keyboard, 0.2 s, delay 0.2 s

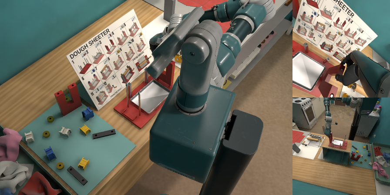R 61 1039 1024, 10 99 -11, -75 15 64, 18, tips 15 22 124, 15 66 125, 6 45 62, -10 43 56, -22 41 51. Base. Camera 1220, 0 80 60, 100 0 0

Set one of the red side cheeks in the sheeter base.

> d1 f4 w1 x15
